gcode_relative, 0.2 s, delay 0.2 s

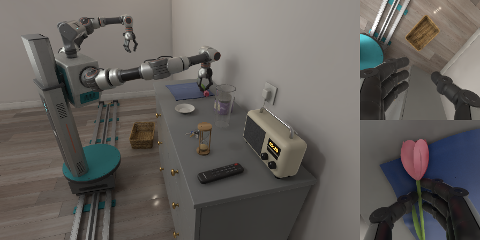R 637 -577 846, 0 0 -100, -79 62 0, 2, tips 0 -11 144, 23 9 146, 0 9 147, -23 9 146. L 612 238 973, 0 0 -100, 100 -1 0, 35, tips 0 27 145, 23 -26 146, 0 -26 146, -23 -26 146. Base. Camera -366 -1408 1375, 59 63 -51, 73 -69 0

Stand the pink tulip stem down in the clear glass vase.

T1 G91 G1 X0.4 Y0.1 Z33.7 A-0.9 B-0.2 C0.8 S0.0
T2 G91 G1 X0.0 Y0.0 Z0.0 A0.0 B0.0 C0.0 S36.1
